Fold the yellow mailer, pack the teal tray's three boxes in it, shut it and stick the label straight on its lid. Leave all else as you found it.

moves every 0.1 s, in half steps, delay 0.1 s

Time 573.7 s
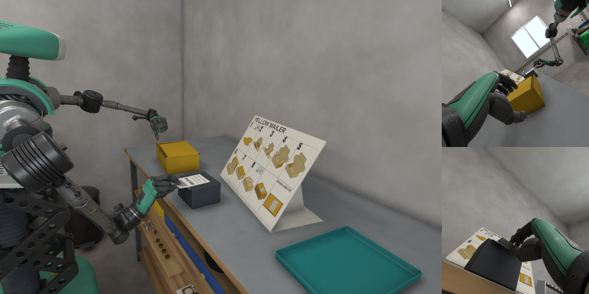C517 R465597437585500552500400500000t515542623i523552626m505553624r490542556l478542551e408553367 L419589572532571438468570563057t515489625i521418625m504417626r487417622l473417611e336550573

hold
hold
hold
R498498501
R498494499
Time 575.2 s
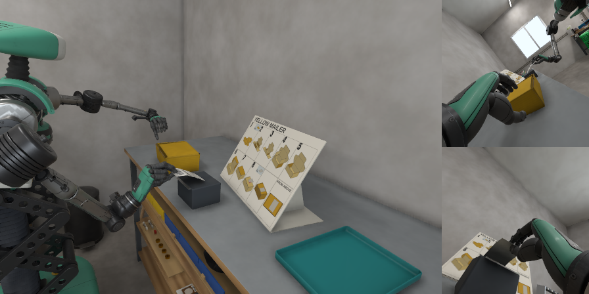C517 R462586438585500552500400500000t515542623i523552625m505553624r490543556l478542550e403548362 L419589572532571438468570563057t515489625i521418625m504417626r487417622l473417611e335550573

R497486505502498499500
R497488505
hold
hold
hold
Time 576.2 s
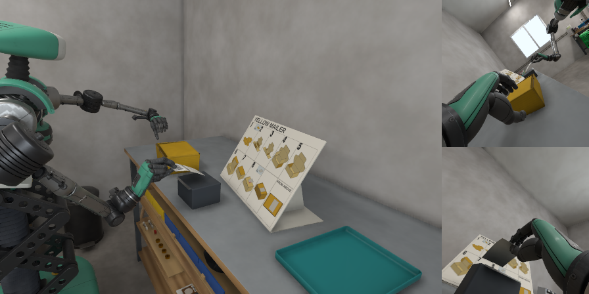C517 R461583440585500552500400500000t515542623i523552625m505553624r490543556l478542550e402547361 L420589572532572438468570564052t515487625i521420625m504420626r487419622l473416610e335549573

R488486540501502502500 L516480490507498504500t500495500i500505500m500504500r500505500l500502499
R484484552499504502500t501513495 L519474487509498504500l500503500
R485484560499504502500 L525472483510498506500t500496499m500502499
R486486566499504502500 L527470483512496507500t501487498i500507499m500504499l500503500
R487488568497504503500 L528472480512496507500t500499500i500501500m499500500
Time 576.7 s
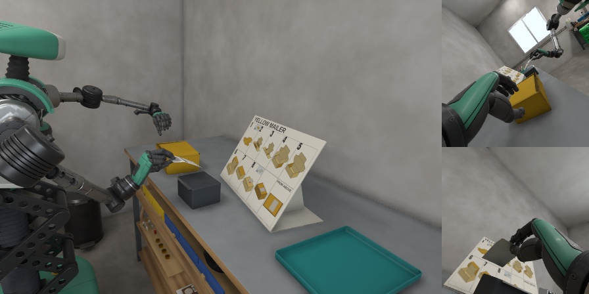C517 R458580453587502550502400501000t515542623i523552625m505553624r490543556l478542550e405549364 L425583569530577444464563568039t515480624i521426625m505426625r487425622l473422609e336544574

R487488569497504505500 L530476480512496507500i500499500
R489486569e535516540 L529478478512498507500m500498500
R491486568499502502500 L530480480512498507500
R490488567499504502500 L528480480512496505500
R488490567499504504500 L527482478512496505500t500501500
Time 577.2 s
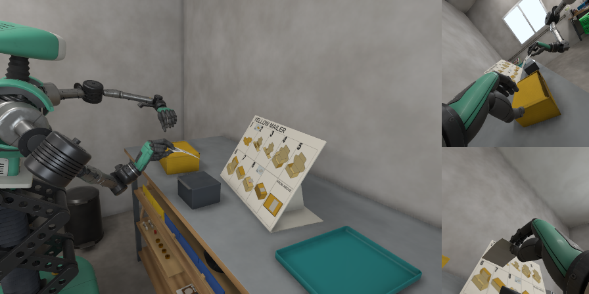C517 R455577471588506547505400503000t515542623i523552625m505553624r490543556l478542550e414554374 L433578564526585454458553574039t515480624i521426625m504426625r487425622l473423609e339537572

R488492567499504502500 L527482478512496507500
R491496568497502503500 L527484478514496507500
R491498568497502505500 L527486478514496507500
R491500570499504504500e525518566 L529488476512496507500
R491502570499504504500 L528490474512496507500
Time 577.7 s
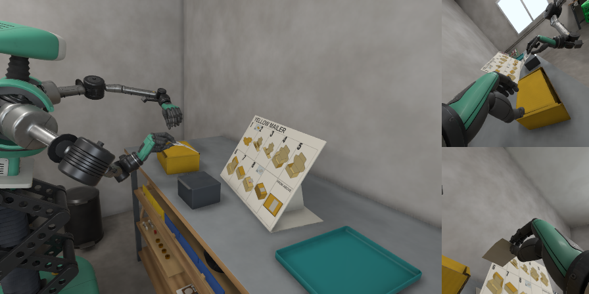C517 R453576488589510544509400504000t515542623i523552625m505553624r490543556l478542550e421560388 L440574559521591465452541577039t515480624i521426625m504426625r487425622l473423609e344532568

R493502570498504507500 L528492474512496507500
R491504568498506507500 L528496472512496507500
R488504567498506507500e510520572 L529498470512496507500
R487506569 L529498470512496507500
R485508568499502504500 L529498470512496507500
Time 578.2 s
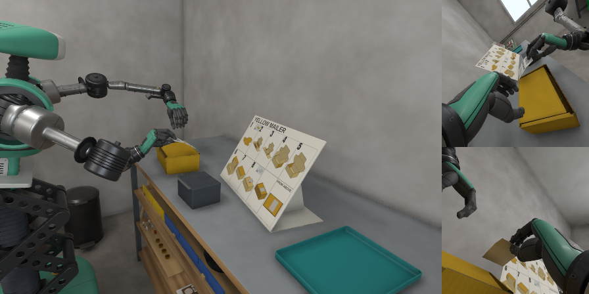C517 R451577506591515539514401505000t515541623i523552625m505553624r490543556l478542550e425566407 L447574552516596475447529580039t515480624i521426625m504426625r487425622l473423609e350529561

R482510565 L529500468512498505500
R481510555499500502500e496514557 L525502471510498506500
R482508544499500502500 L521502476508498506500
R488506532 L516502481507498504500
R491506523 L511502487
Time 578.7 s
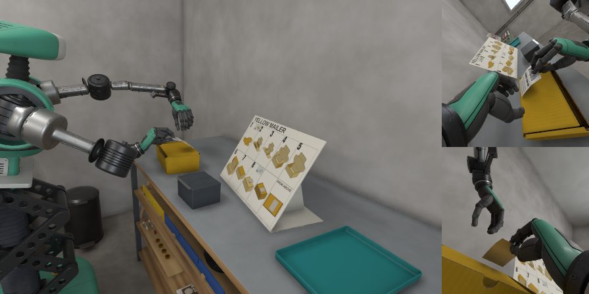C517 R446580521591517538516401505000t515541623i523552625m505553624r490543556l478542550e424570423 L454574546510598484444519580039t515480624i521426625m504426625r487425622l473423609e358530551

R495502512 L504500493
hold
hold
hold
hold
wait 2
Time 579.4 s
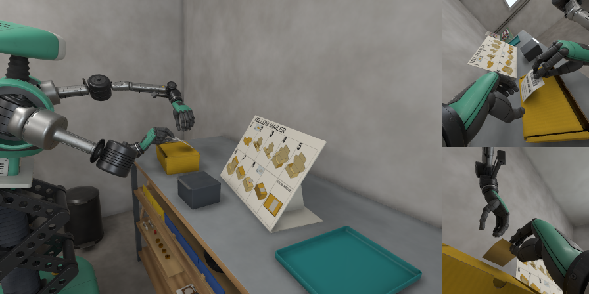C517 R446580523591517538516401506000t515541623i523552625m505553624r490543556l478542550e423571426 L455574544510598485443518580039t515480624i521426625m504426625r487425622l473423609e360530549

R499500502
R499504504502500501500
R499506504
R501508502
R498510501501502502500
R496510499499500504500
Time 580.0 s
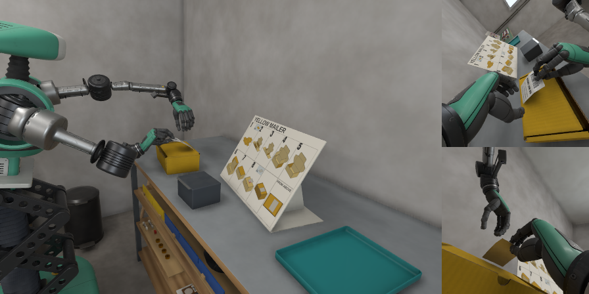C517 R446582524591517538517402505000t515541623i523552625m505553624r490543556l478542550e423572427 L454574544510598485443518580039t515480624i521426625m504426625r487425622l473423609e360530549

R498506499498500507500
R498504499498500507500
R498504499497500505500
R498504499497500505500
R499502498497500505500
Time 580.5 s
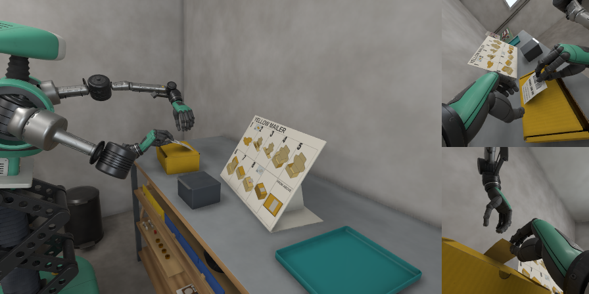C517 R445584524590523538522403506000t515541623i523551625m505553624r490543556l478542550e422573426 L454574544510598485443518580039t515480624i521426625m504426625r487425622l473423609e360530549

R498500499499500504500
R498500499499500504500
R498500501498500507500
R498500501
R498500501497500505500
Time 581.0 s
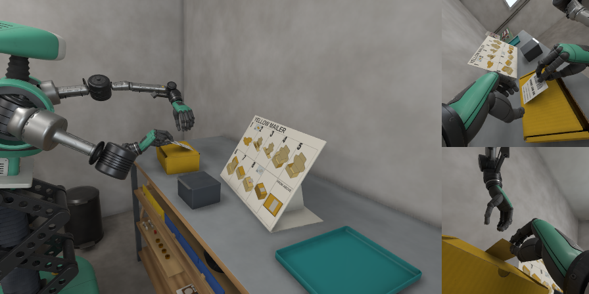C517 R444584524589528537527404508000t515541623i523551625m505553624r490543556l478542550e423573426 L454574544510598485443518580039t515480624i521426625m504426625r487425622l473423609e360530549

R498502499497500505500e504492499
R499502498498500507500t500513495i498490496
hold
R500502500499500504500
R498502499497500505500
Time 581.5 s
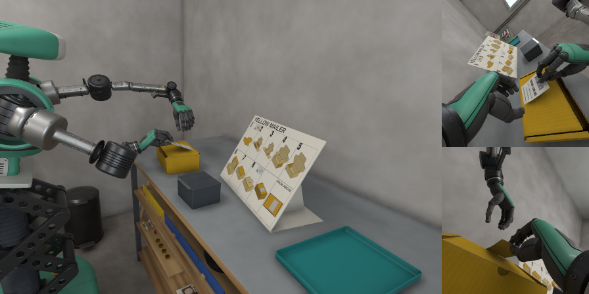C517 R444585523587532537531405510000t514541623i524551625m505553624r490543556l478542550e423572425 L454574544510598485443518580039t515480624i521426625m504426625r487425622l473423609e360530549

R498502499498500507500
R498502501498500507500
R498502501
R498502499497500505500
R498502499498500507500
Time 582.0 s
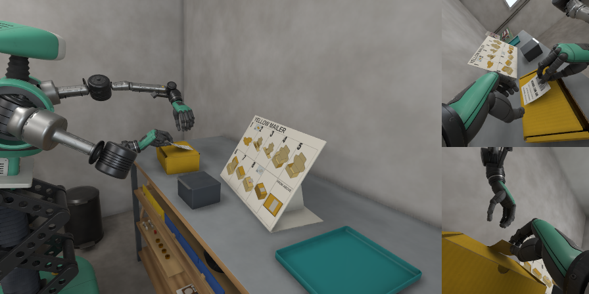C517 R444586523586537536535407512000t514541623i524550625m505553624r490543556l478542550e423572425 L454574544510598485443518580039t515480624i521426625m504426625r487425622l473423609e360530549

hold
R499502498499500504500
R500502500497500505500
R500502500497498505500
R500500500497498505500
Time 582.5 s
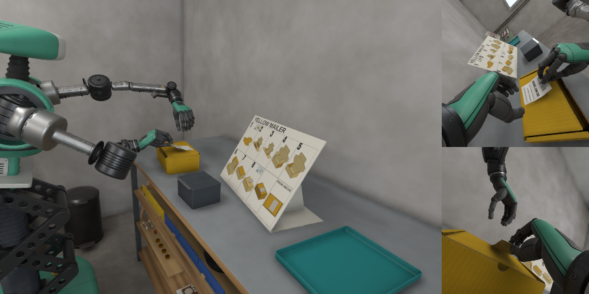C517 R444587523584542535540409514000t514541623i524550625m505553624r490543556l478542550e423572424 L454574544510598485443518580039t515480624i521426625m504426625r487425622l473423609e360530549

R500502500498500507500
hold
R500502500499500504500
R500502500498500507500
R500502500498500507500
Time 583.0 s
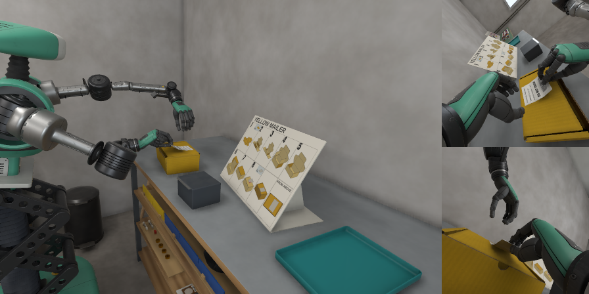C517 R444588523581547535544412515000t514541623i524550625m505553624r490543556l478542550e423572424 L454574544510598485443518580039t515480624i521426625m504426625r487425622l473423609e360530549

R499500498497500505500
R499502498497500505500
R500502500499500504500t502513495
R500502500499500504500
R500502500497500505500
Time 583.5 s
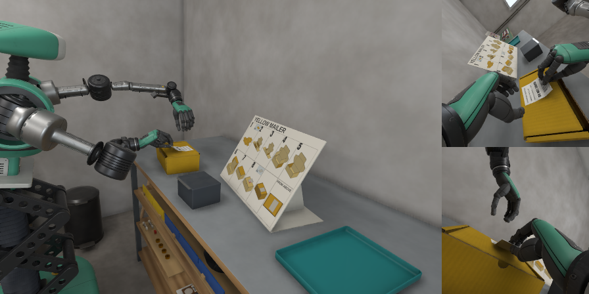C517 R444589523579551534548414517000t514541623i524550625m505553624r490543556l478542550e423572423 L454574544510598485443518580039t515480624i521426625m504426625r487425622l473423609e360530549

R500500500498500507500
R502500499498500507500
R502502499
R501502502499500502500
R501500502499500504500
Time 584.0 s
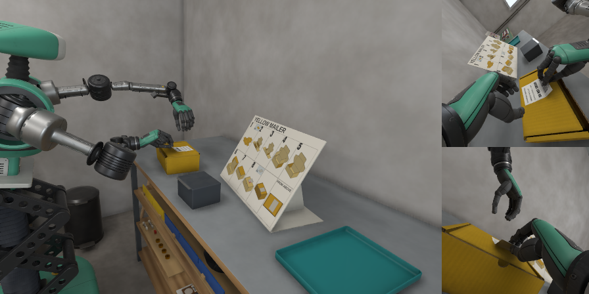C517 R444589523577555533552417519000t514541623i524550625m505553624r490543556l478542550e423572423 L454574544510598485443518580039t515480624i521426625m504426625r487425622l473423609e360530549

R500500500
R500500500499500502500
Re504492501
R500498500
hold
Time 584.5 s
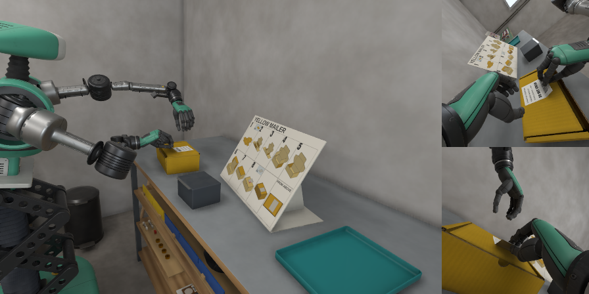C517 R444590523575557532554418520000t514541623i524550625m505553624r490543556l478542550e423572423 L454574544510598485443518580039t515480624i521426625m504426625r487425622l473423609e360530549

hold
hold
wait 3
R500500500502502499500
R500500500502504499500
R499500502502506501500
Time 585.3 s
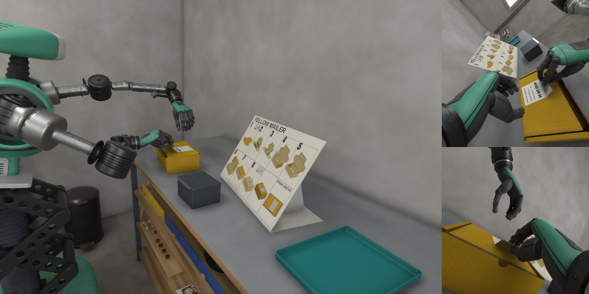C517 R444590523576557532554418519000t514541623i524550625m505553625r490543556l478542550e424571423 L454574544510598485443518580039t515480624i521426625m504426625r487425622l473423609e360530549

R499498502502508501500
R499498502502508501500
R499498502
R499500502500504500500
Rt503513495m500493496
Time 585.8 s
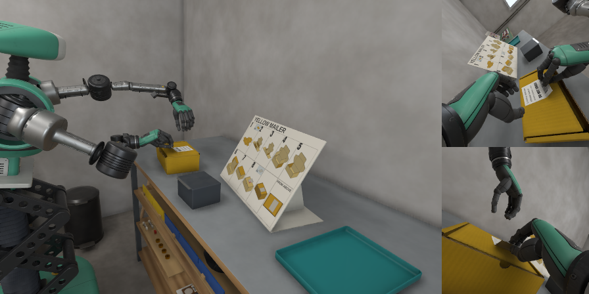C517 R444590524577557529556418514000t514541623i524550625m505553625r490543556l478542550e423573426 L454574544510598485443518580039t515480624i521426625m504426625r487425622l473423609e360530549

hold
hold
hold
hold
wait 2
L501500496502500501500t500506500i500494500m500494500r500494500l500495500
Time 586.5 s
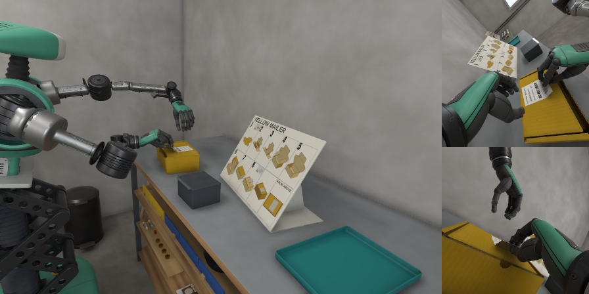C517 R444590524577557528556418514000t514541623i524550625m506553625r490543556l478542550e422573427 L454574544510598485443518580039t515480624i521426625m504426625r487425622l473423609e360530549

L502502491t500511500i500488500m500489500r500489500l500489500
L504504484503500503500t500516500i500484500m500484500r500485500l500487500
L503506481505502503500t500518500i500483500m500483500r500483500l500487498
L506510474505502503500t500518500i500483500m500483500r500482500l500488496
L507512469507502504500t500516498i500488499m500484500r500485499l500490495
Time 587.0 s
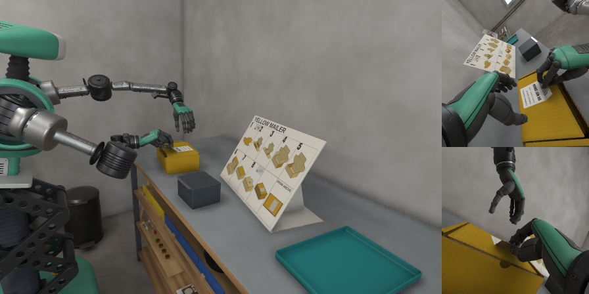C517 R444590524577557528556418514000t514541623i524550625m506553625r490543556l478542550e422573427 L455575541508599488444514581078t515499625i521407626m504407625r487406622l472407608e361530547

L507518469507502504500i500493499r500490499l500491496
L505520472507502504500i500495499l500493496e509514485
L504524474507502504500
L504524476507502504500
L505528478507502504500
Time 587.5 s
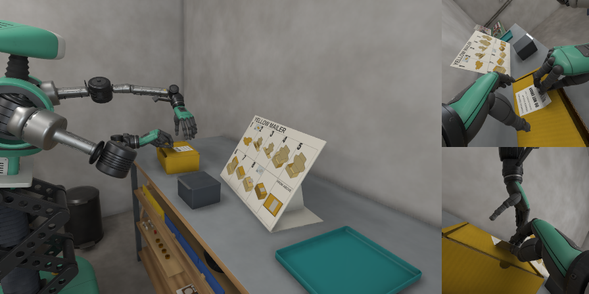C517 R444590524577557528556418514000t514541623i524550625m506553625r490543556l478542550e422572427 L457581534504600495445507583096t515512623i521394624m504394625r487393621l472395602e363532543

L505530478505502503500e510524483
L505532486505502503500e509526485
L502532493505500503500
L501528498
Rt504514495 L501520498
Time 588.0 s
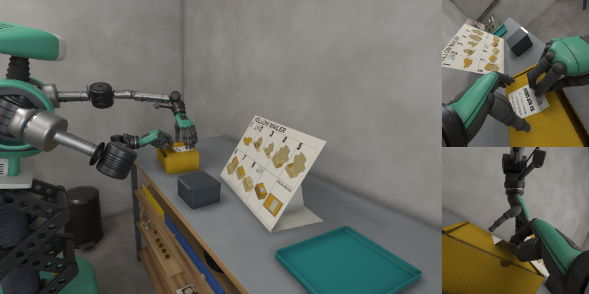C517 R444590524577558528556418514000t514541623i524550625m506553625r490543556l478542550e423573427 L457589530500600499446501584096t515512623i521394624m504394625r487393621l472395602e366538538

L500518500e504520484
L500514500
hold
L498502501
hold
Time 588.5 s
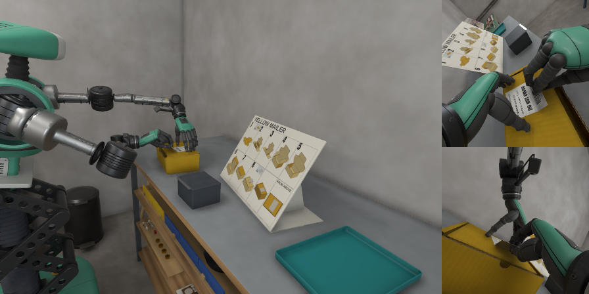C517 R444590524577557528556418514000t515541624i524550625m506553625r490543556l478542550e422573427 L458593530501600499445501584096t515512623i521394624m504394625r487393621l472395602e366541536

hold
Lm500501500
hold
L500502500
L500506500
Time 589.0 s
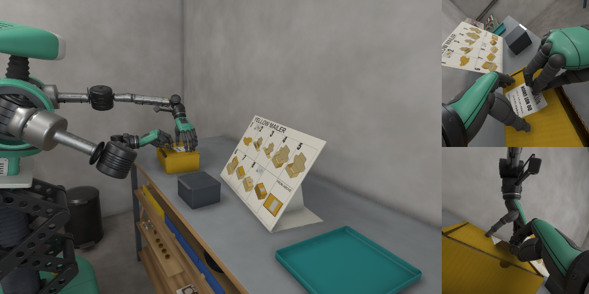C517 R444590524577557528556418514000t515541624i524550625m506553625r490543556l478542550e422573427 L458593530501600499445501584096t515512623i521394624m504393625r487393621l472395602e366540537

L500510500
L500514500
R500500500
Lm499501501
L498514499m499501502
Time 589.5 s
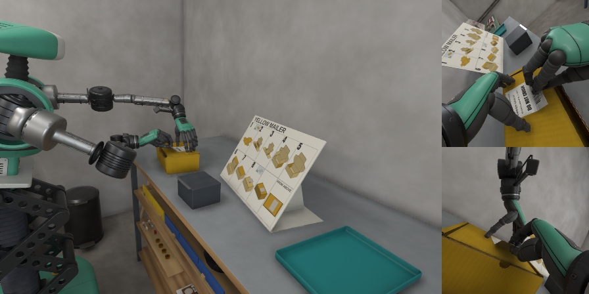C517 R443590524577557528556418514000t515541624i524550625m506553625r490543556l478542550e422573427 L458593530502600498445503584096t515512623i521394624m505393624r487393621l472395602e366541536

L498514499
Lt501500500m499501502
L499516498
hold
Lt501499500
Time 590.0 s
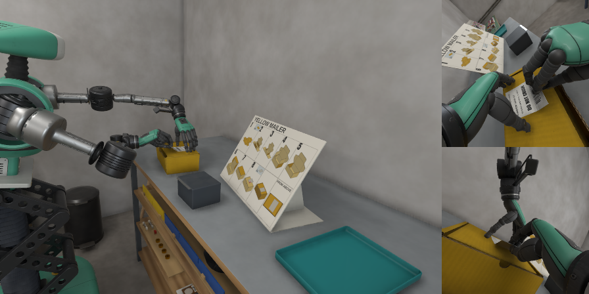C517 R443590524577557528556418514000t515541624i524550625m506553624r490543556l478542550e422573427 L458593530503600498446503584096t515513623i521394624m505393625r487393621l472395602e366541537

Lm498501501
hold
Lt500498500
Lt500498500
Lt500497501m497501502
Lt500497501
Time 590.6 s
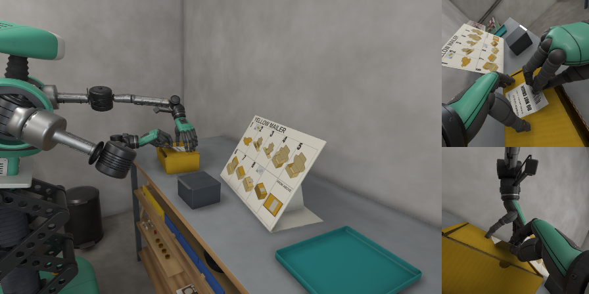C517 R443590524577557528556418514000t515541624i524550625m506553624r490543556l478542550e422573427 L458593530503600498446504584096t515511622i521394624m505394625r487393621l472395602e366541537

hold
Lt501497501
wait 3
Lm498501501
L499516498
Lm498501500
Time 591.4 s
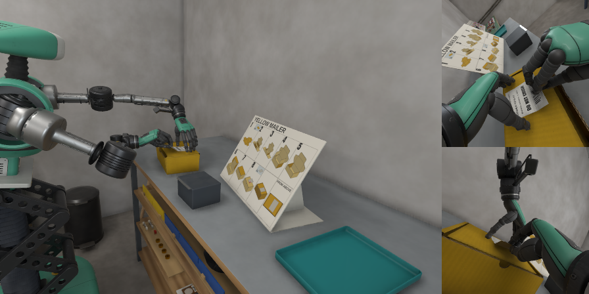C517 R443590524577557528556418514000t515541624i524550625m506553624r490543556l478542550e422573427 L458593530503600498446504584096t515509623i521394624m504394626r487393621l472395602e366541537

hold
Lt500499500
R502500501 Lm498500501
R502498501
R504496501t505514495m500492496
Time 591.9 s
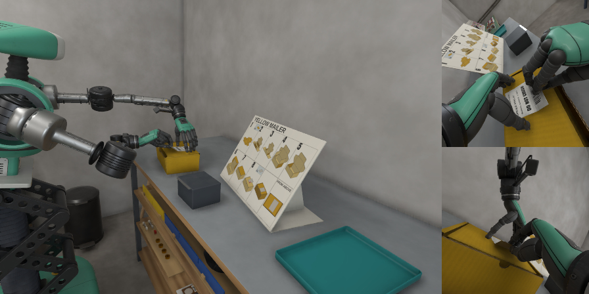C517 R443589524577557528556418514000t515541624i524550625m506553624r490543556l478542550e422573427 L458593530502600498446503584096t515509623i521394624m504394625r487393621l472395602e366541537

R504496501
R504496501 Lm499500501
R504496501 Lt501499500
R504496501
R504496501 L498514499503500505500
